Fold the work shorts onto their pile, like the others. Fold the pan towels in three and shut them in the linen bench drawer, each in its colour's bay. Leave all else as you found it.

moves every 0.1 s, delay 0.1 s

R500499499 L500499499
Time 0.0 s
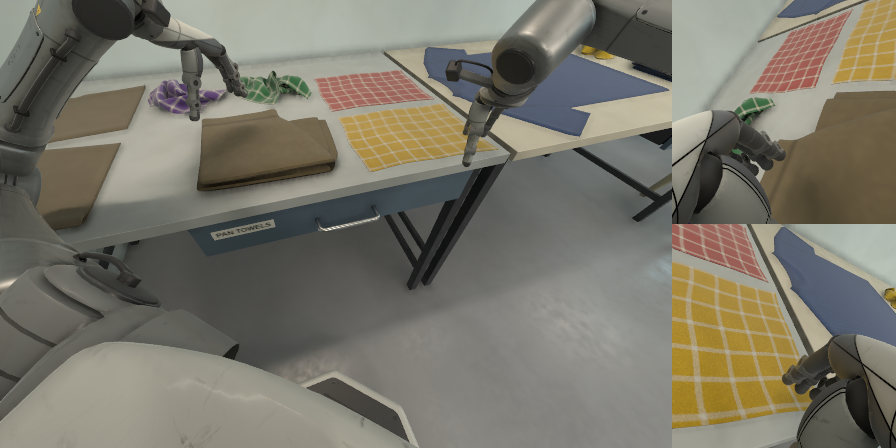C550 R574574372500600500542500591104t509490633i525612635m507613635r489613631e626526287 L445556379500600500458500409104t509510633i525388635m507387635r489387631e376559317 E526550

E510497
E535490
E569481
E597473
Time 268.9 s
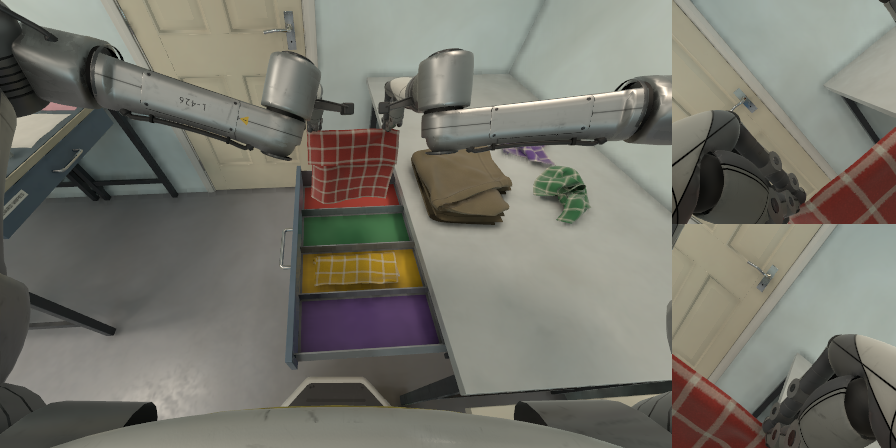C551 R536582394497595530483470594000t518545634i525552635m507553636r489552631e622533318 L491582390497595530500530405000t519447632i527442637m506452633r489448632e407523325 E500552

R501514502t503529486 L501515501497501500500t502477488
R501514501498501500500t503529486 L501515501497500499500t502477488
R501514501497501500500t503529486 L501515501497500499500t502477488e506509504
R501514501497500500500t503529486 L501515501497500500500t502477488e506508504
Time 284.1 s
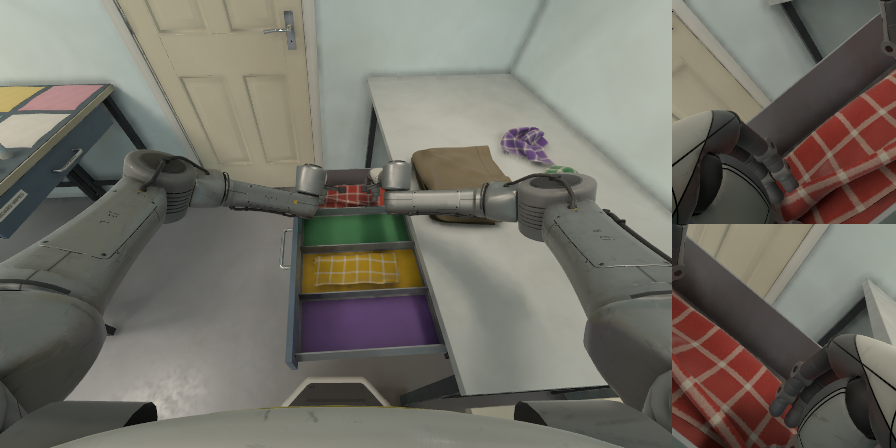C551 R536661413499600509483491598024t515530634i525571635m506570635r488571631e599580325 L491662409499600509499509400024t515470635i525429635m506429635r489429632e426574330 E500552

R500493493 L499490493
R499487493 L500486494
R499481494 L499481495
R500478494 L499478494501500500500
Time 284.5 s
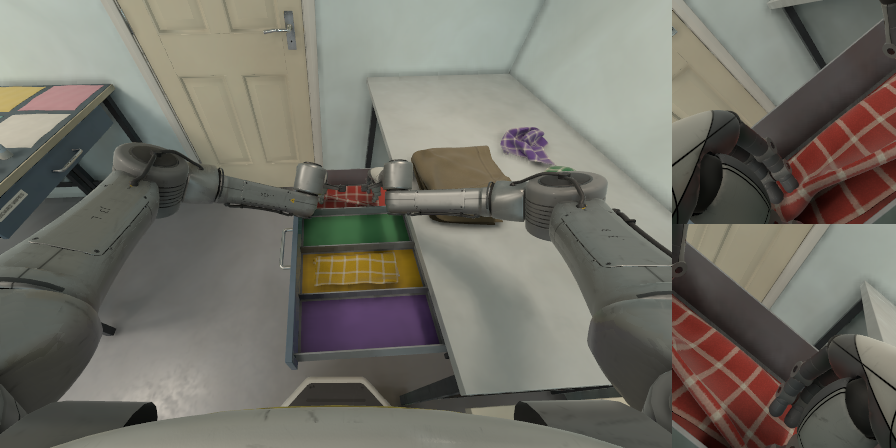C551 R536658411499600509483491598024t515530634i525571635m506570635r488571631e601579325 L491658407499600509499509400024t515470635i525429635m506429635r489429632e424572330 E500552

R500476494501500500500 L499476494
R500475495502500500500 L500476494501500500500e495486502
R500476496502500500500 L500476495502500500500e497484503
R500476497502500500500 L500477496
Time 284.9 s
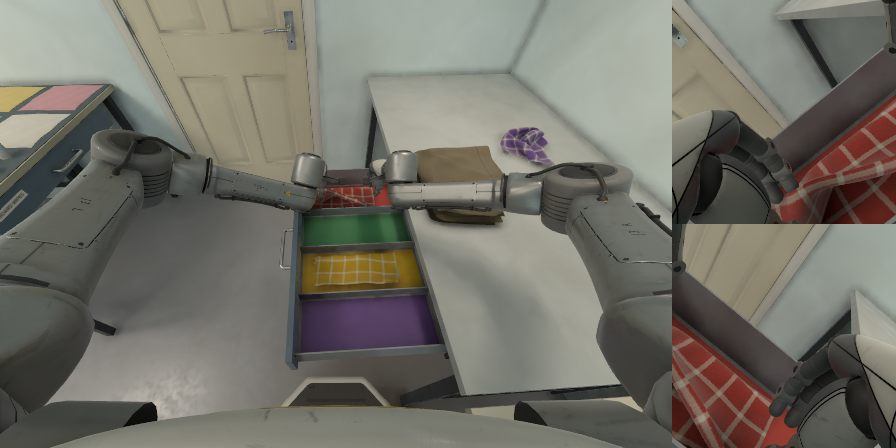C551 R536648409499599511484489598024t515530634i525571635m506570635r488571631e606574325 L490648405499599511499511401024t515470635i525429635m506429635r489429632e420566330 E500552

R499476497e504485502 L500476497501500500500
R499475496502500500500e504484502 L499475496502500500500
R499476496 L499475495
R499476496501499500500 L499477495501500500500
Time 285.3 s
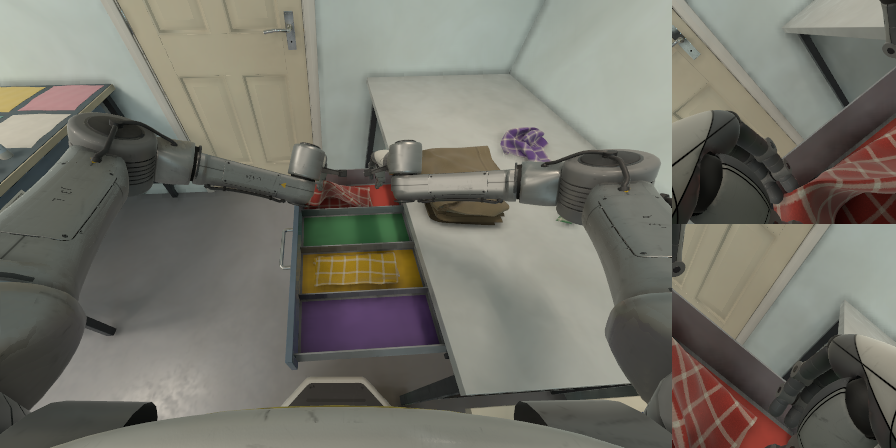C551 R536638408499599514484486598024t515530634i525571635m506570635r488571631e609568325 L490638404499599514499514401024t515470635i525429635m506429635r489429632e417560331 E500552

R500476496 L500477495501500501500
R500477495501500500500 L500475496
R500476496 L500475495501500500500e498484501
R500475496501500500500 L500477495
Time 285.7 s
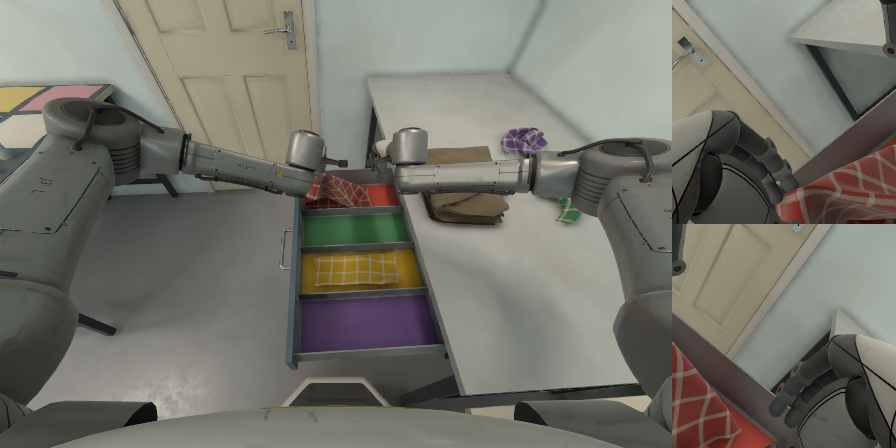C551 R536629407499599515483484597024t515530634i525571635m506570635r488571631e612562324 L490628403498599516499516401024t515470635i525429635m506429635r489429632e415554331 E500552

R500477496501500500500 L499478495501500500500
R500479496e501488501 L499480496
R500484496501500500500e501487501 L500485496501500500500
R500489496e500492501 L500489497
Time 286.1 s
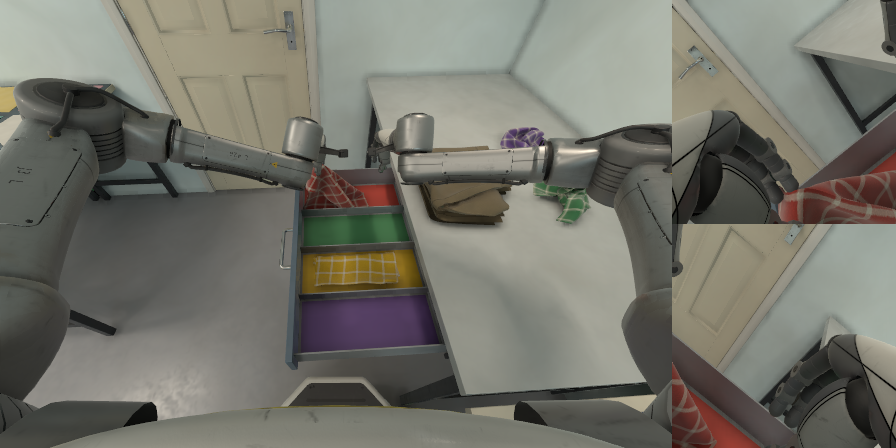C551 R536619406498599517483483597024t515530634i525571635m506570635r488571631e614557324 L490620401498598517499517402024t515470635i525429635m506429635r489429632e413548330 E500552

R500493497e499498501 L499493498
hold
L500498499
hold
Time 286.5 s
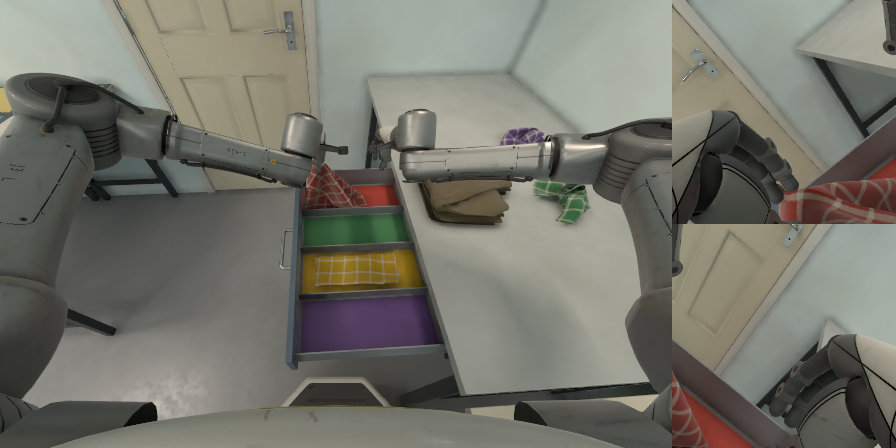C551 R536617405498598517483483597024t515530634i525571635m506570635r488571631e615555324 L490618401499598518499518402024t515470635i525429635m506429635r489429632e412546330 E500552

hold
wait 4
R498501499500500501500t500497500i500503500m500503500r500503500
R496504498499500503500t499494500i500506500m500507500r500507500
R494507497498500506500t499491500i500509500m500509500r500509500
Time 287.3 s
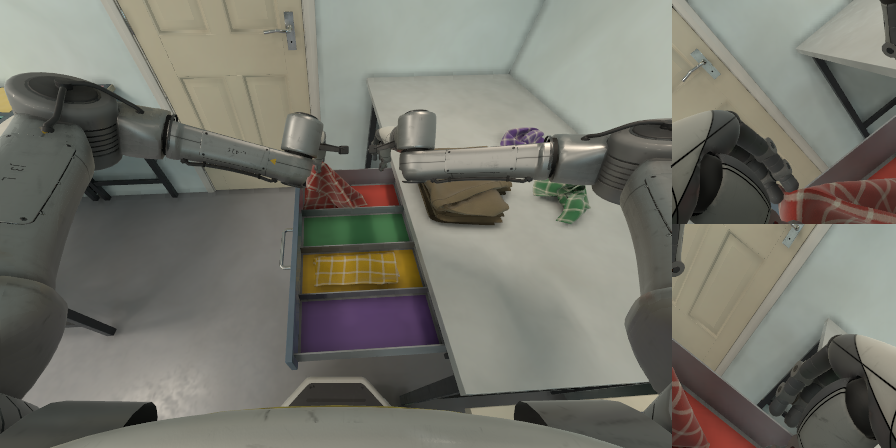C551 R536618405497599517484483597027t515529634i525572635m506572635r488573631e615555324 L491617401498598518499518402024t515470635i525429635m506429635r489429632e412546330 E500552

R493510496498501509500
R493513495497501511500
R492514496497501512500
R491515496497501512500
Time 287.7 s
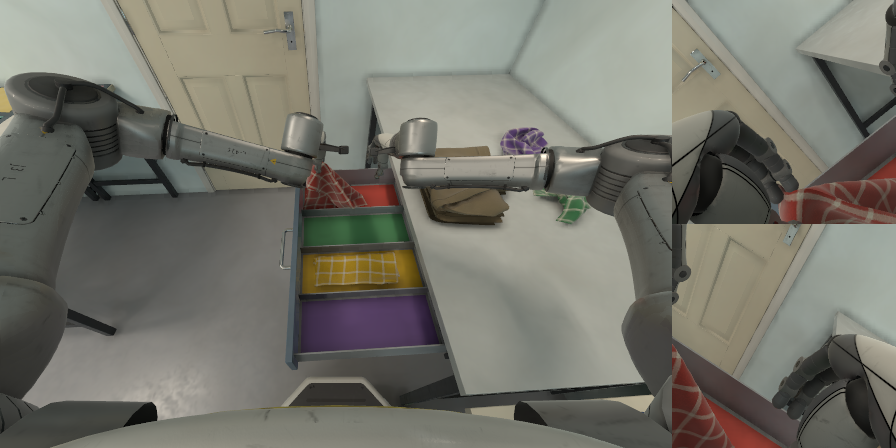C551 R532624404482598512487485598043t514521634i525580635m506580635r488581631e616562322 L491617401499598518499518402024t515470635i525429635m506429635r489429632e412546330 E500552

R490516495496501512500
R490515495496500512500
R491514496497500513500
R492516496497501513500
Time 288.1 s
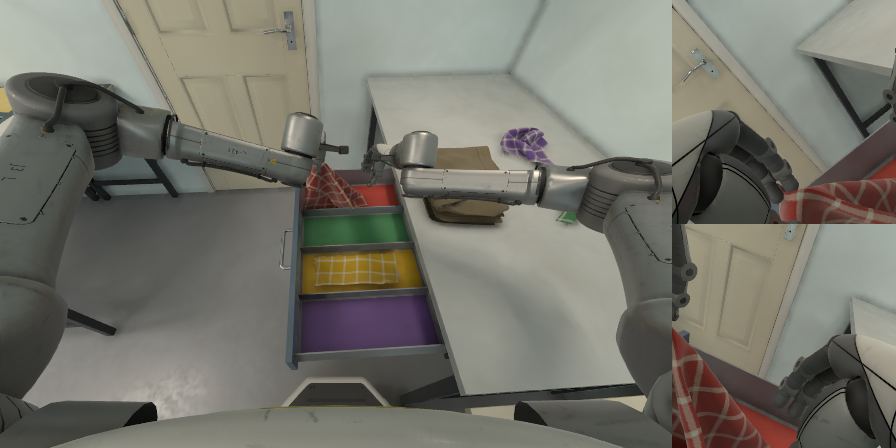C551 R528630402467594507490489599043t514521634i525580635m506580635r488581631e617568320 L491618401499598518499518402024t515470635i525429635m506429635r489429632e412546330 E500552

R492516495497501512500
R491516495497501512500e497520495
R491516495497501512500
R492515495497501511500 L499499499
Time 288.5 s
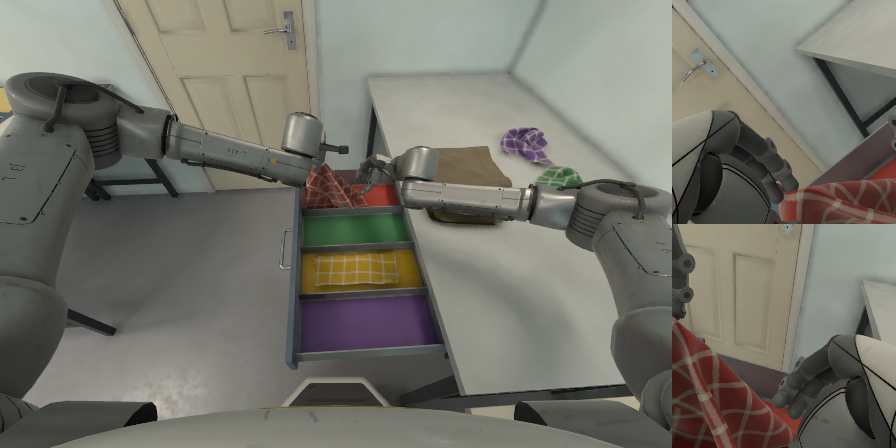C551 R523637400451587503493493599043t514521634i525580635m506580635r488581631e617577317 L491617401498598518499518402024t515470635i525429635m506429635r489429632e412546330 E500552

R493513495497501510500
R494509496498501508500
R496505497499500505500
R498502498
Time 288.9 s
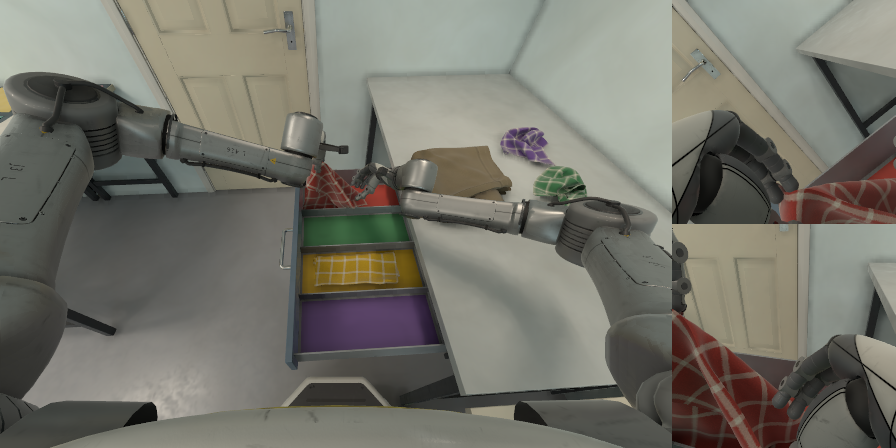C551 R520642399439579499494496600043t514521634i525580635m506580635r488581631e616585314 L490617401498598518499518402024t515470635i525429635m506429635r489429632e412546330 E500552

R499500499500500501500
hold
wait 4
R499500499
R497502499
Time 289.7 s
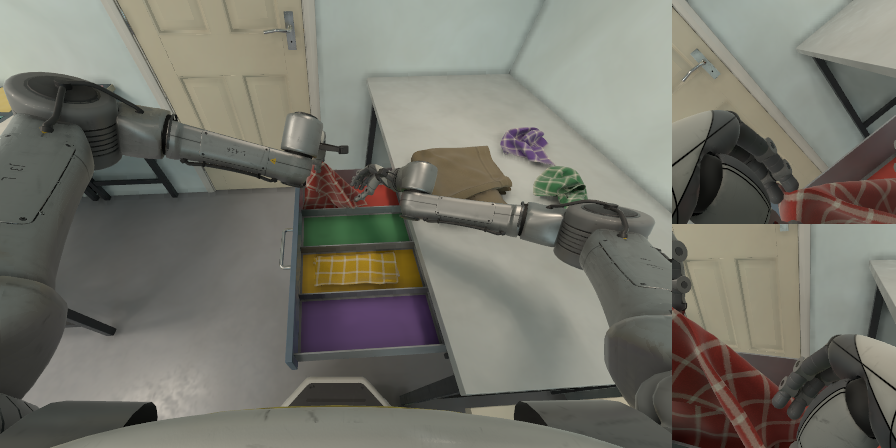C551 R520642399438579499494497600043t514521634i525580635m506580635r488581631e616586314 L490617401498598518499518402024t515470635i525429635m506429635r489429632e412546330 E500552

R495505499
R494507499
R493508499
R492508499
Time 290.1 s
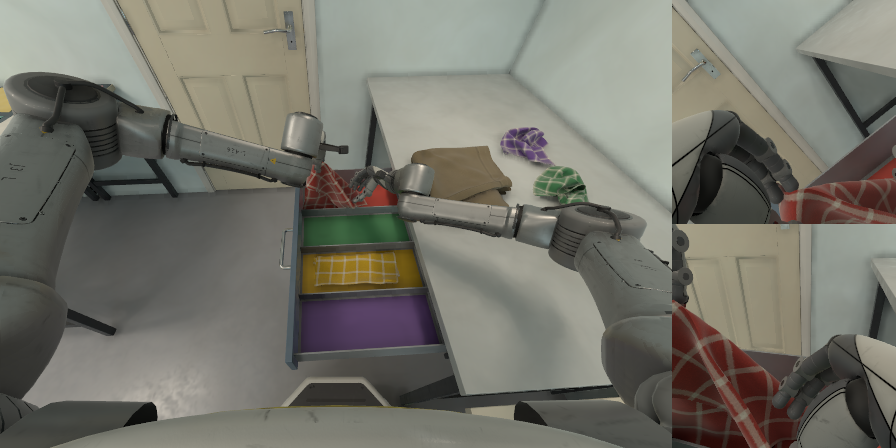C551 R518644399439579499494497600043t514521634i525580635m506580635r488581631e614588314 L490617401498598518499518402024t515470635i525429635m506429635r489429632e412546330 E500552

R492509499501501500500
R492509499
R493509499
R492508499
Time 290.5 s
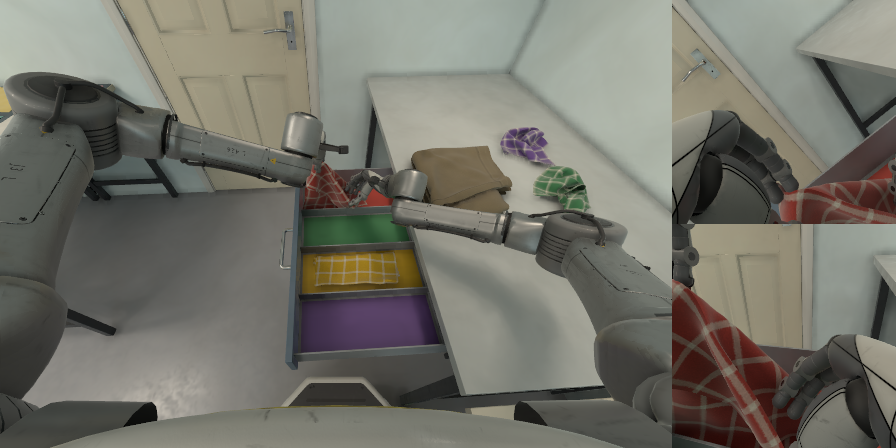C551 R515649399438579500495496600043t514521634i525580635m506580635r488581631e611592313 L491617401498598518499518402024t515470635i525429635m506429635r489429632e412546330 E500552

R493508499
R495506499
R496504499
R497503499
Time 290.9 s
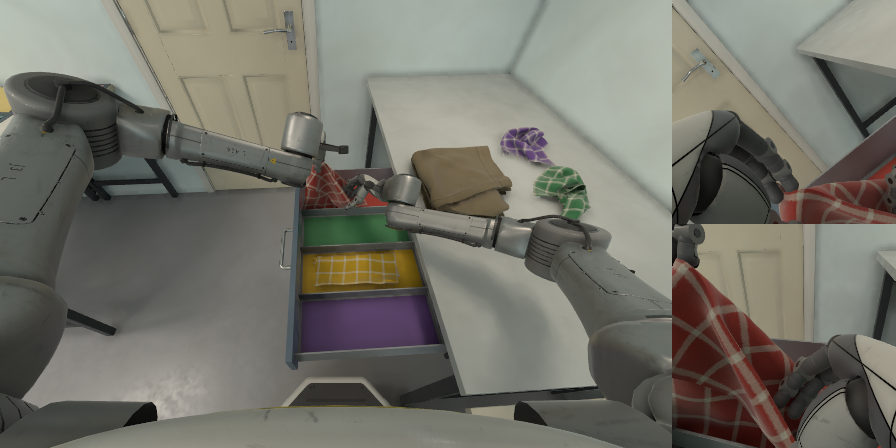C551 R513652399438579500495496600043t514521634i525580635m506580635r488581631e608596313 L491617401499598518499518402024t515470635i525429635m506429635r489429632e412546330 E500552

hold
hold
hold
Rt501505500i500496500m500497500r500496500
Rt501507500i500495500m500496500r500495500
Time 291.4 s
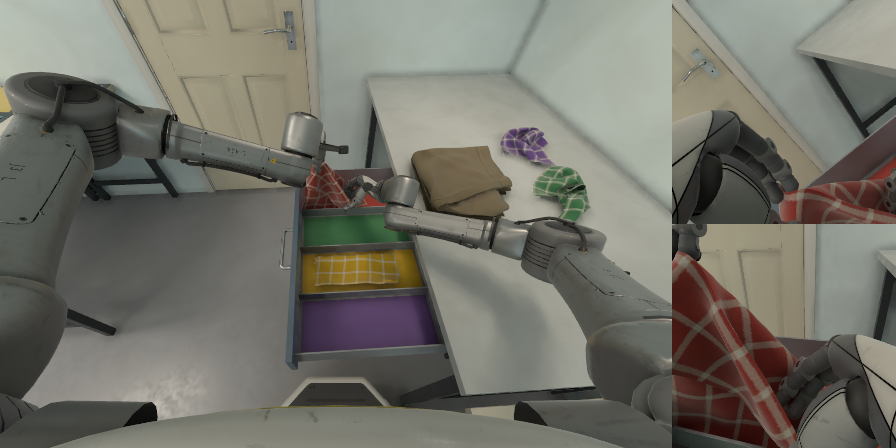C551 R512653399438579500495496600043t514521634i525580635m506580635r488581631e607597313 L490617401499598518499518402024t515470635i525429635m506429635r489429632e412546330 E500552

Ri500495500m500496500r500495500
Rt501505500i500495500m500496500r500495500
Rt501504500i500495500m500496500r500495500
Rt501504500i500495500m500496500r500495500
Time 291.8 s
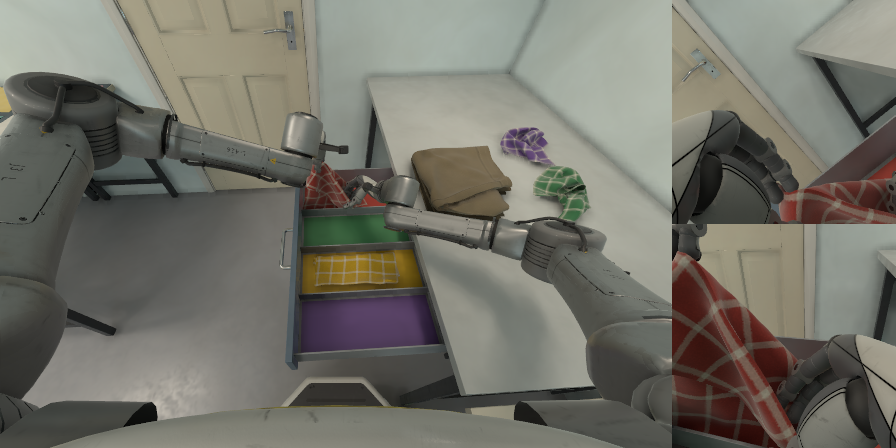C551 R512653399438579500495496600028t515530634i525572635m506574635r488573631e607597313 L490617401499598518499518402024t515470635i525429635m506429635r489429632e412546330 E500552

Rt501504500i500495500m500496500r500495500
Rt501504500i500495500m500496500r500495500
Rt501504500i500495500m500496500r500495500
Rt501504500i500495500m500496500r500495500
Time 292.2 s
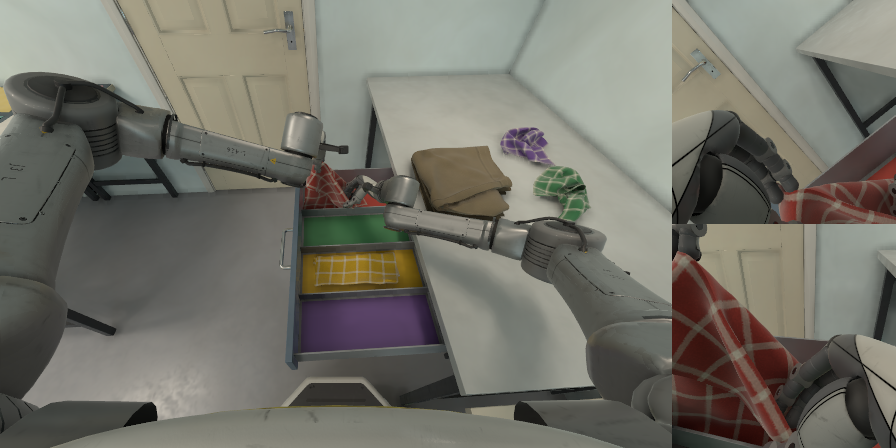C551 R512653399438579500495496600018t516534634i525567635m506569635r488567631e607597313 L490617401499598518499518402024t515470635i525429635m506429635r489429632e412546330 E500552

Rt501504500i500495500m500496500r500495500
Rt501504500i500494500m500496500r500495500
Rt501504500i500494500m500495500r500495500
Rt501504500i499494500m500495500r500495500
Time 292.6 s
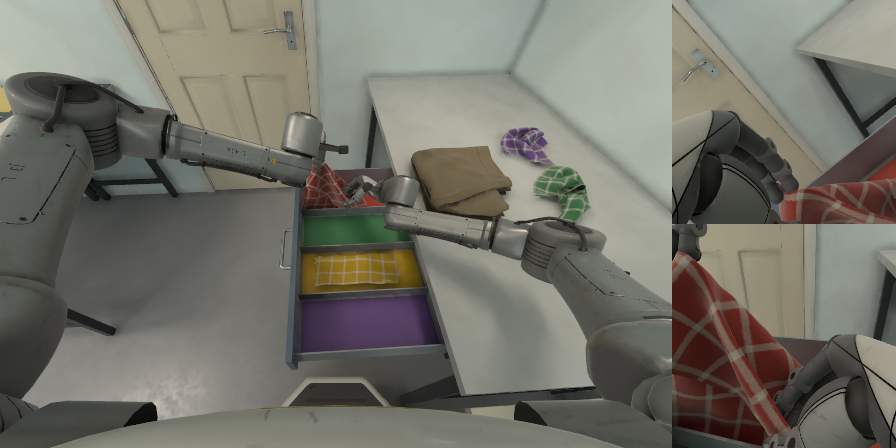C551 R512653399438579500495496600008t517539634i525560636m506564635r489561631e607597313 L490617401499598518499518402024t515470635i525429635m506429635r489429632e412546330 E500552

Rt501504500i499494500m500495500r500495500
Rt501504500i500494499m500495500r500495500
Rt501505500i500494498m500495500r500494500
Rt501507500m500495500
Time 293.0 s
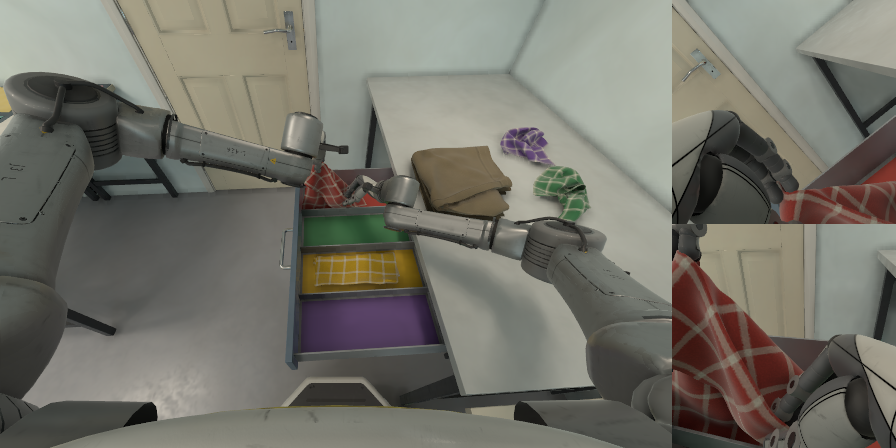C551 R512653399438579500495496600000t517541635i526555636m506559636r489555632e607597313 L490617401499598518499518402024t515470635i525429635m506429635r489429632e412546330 E500552

Rt500502499m500494499
Ri499499500m500493499
Rt502511497i498496499m500497498
Rt502519494i497493497m500497497
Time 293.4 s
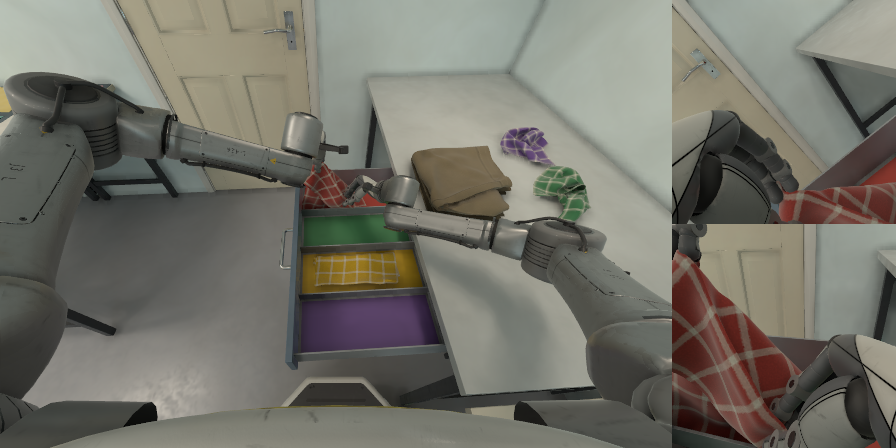C551 R512653399438579500495496600000t516539636i526555636m506554636r489551632e607597313 L491617401499598518499518402024t515470635i525429635m506429635r489429632e412546330 E500552

Rt503525492i497488496m500496497
Rt503524492
Rt503523492
Rt503523492
Rt503522492
Rt503522492
Rt503522492
R501498499t503522492 L500498499
R503495498500500498500t503522492 L500497498
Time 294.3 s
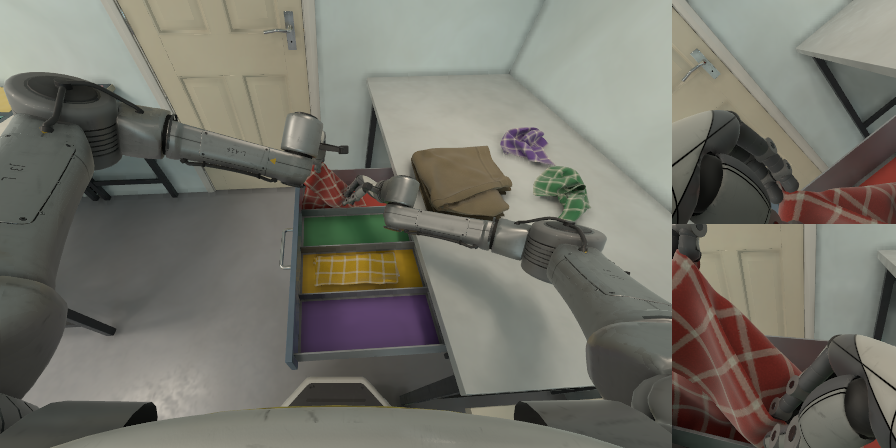C551 R512653399438579500495496600000t517543636i526556636m507557636r489551632e607597313 L491617401498598518499518402024t515470635i525429635m506429635r489429632e412546330 E500552

R505492498501500497500t503522492 L500495497
R507491498501500496500t503522492 L500494497
R509489497502499495500t503522492e507485505 L500494496500500499500
R509486497502499495500t503522492 L500494496
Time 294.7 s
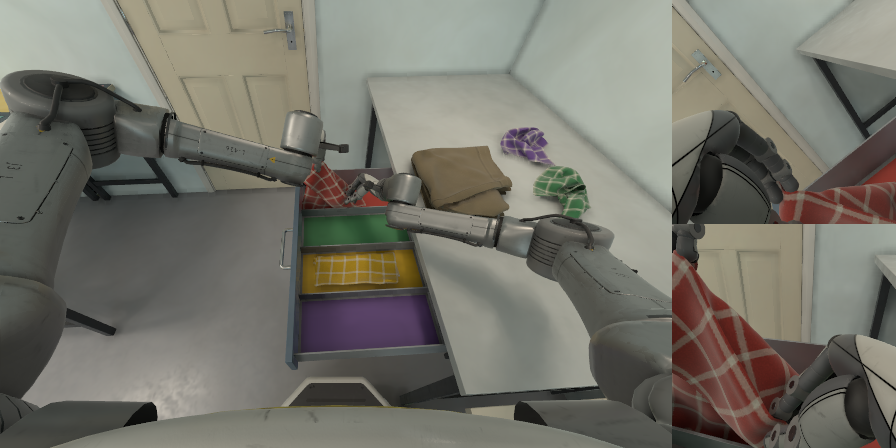C551 R514651398441581501495495600000t517543636i526556636m507557636r489551632e609594313 L491616400498598518499518402024t515470635i525429635m506429635r489429632e412545330 E500552

R510485497501500494500t503522492 L500494496
R509485497501500494500t503522492 L500494496500500499500
R509485498502499495500t503522492 L500494495
R508485498502499495500t503522492 L500494495
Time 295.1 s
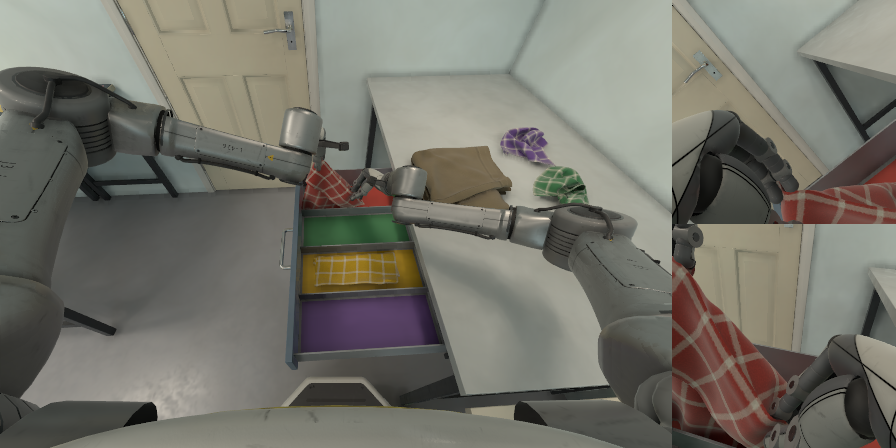C551 R519645398448586503494493600000t517543636i526556636m507557636r489551632e613588315 L491614399500598518499518402024t515470635i525429635m506429635r489429632e411544330 E500552

R509485499501499494500t503522492 L500494496500501499500
R509484499501499495500t503522492 L500494496
R509484500501500495500t503522492 L500494496
R508484500501500495500t503522492 L500494496
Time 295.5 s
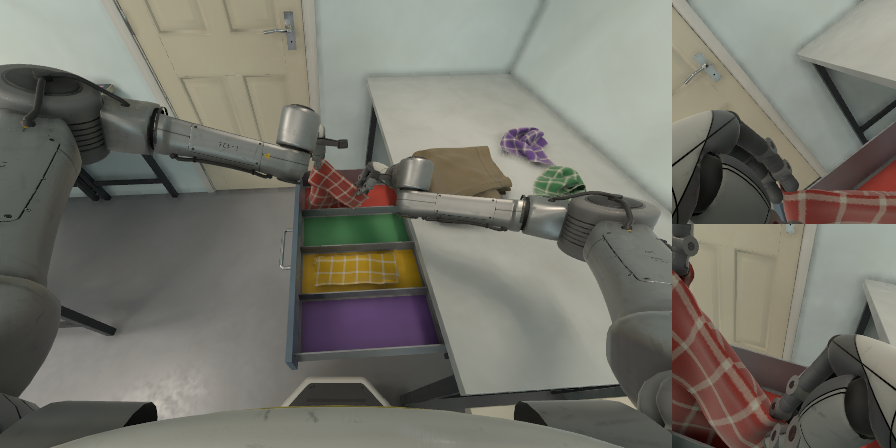C551 R523640398455589505492491599000t517543636i526556636m507557636r489551632e616581316 L491612398501598518499518402024t515470635i525429635m506429635r489429632e410543329 E500552

R508484499502499495500t503522492 L500494496500500499500
R507484499502499495500t503522492 L500494495
R506484499501500495500t503522492e501482506 L500494495
R506483499501500495500t503522492 L500494496
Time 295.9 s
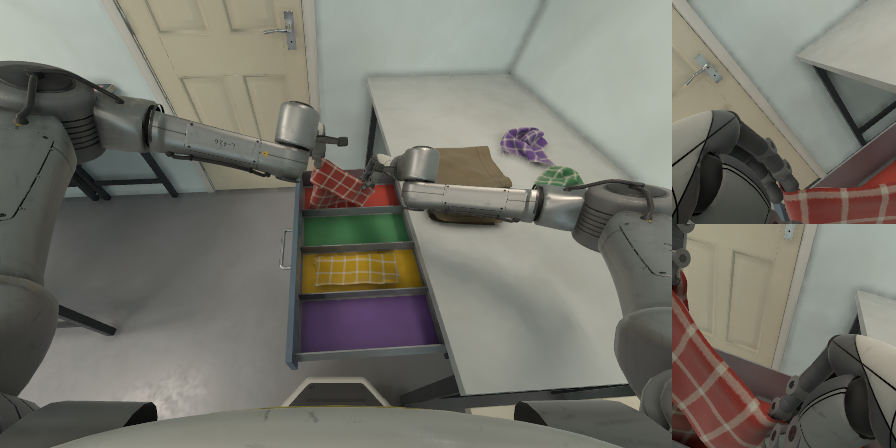C551 R527633398461592507491489599000t517543636i526556636m507557636r489551632e619575316 L491610396502598518499518402024t515470635i525429635m506429635r489429632e409542329 E500552

R505483500501499495500t503522492 L500494496500500499500e501495500
R505484500501499495500t503522492 L500494496
R505483499502499495500t503522492 L499494496
R506482498502500495500t503522492 L499494496
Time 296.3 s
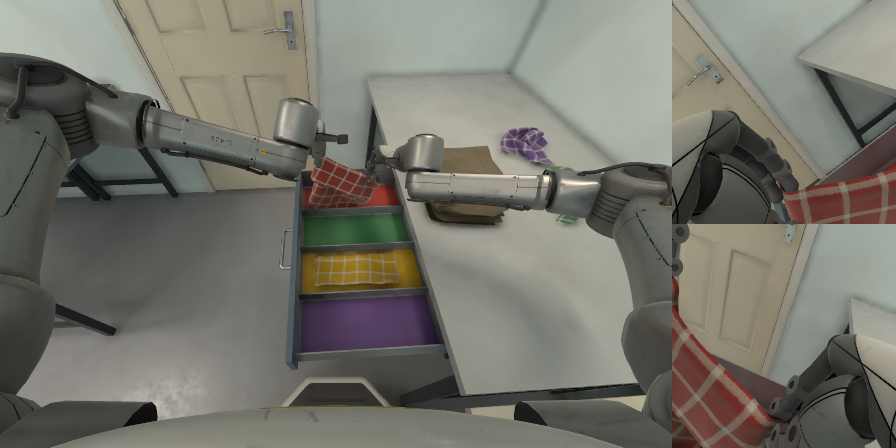C551 R529627398468594508490488599000t517543636i526556636m507557636r489551632e620568318 L492607395503598518499518402024t515470635i525429635m506429635r489429632e408539328 E500552

R505482498501500495500t503522492 L500494495500500499500
R504482498501500495500t503522492 L500494495
R503482498501499495500t503522492 L500495496
R504482499501499495500t503522492 L500494497500500499500
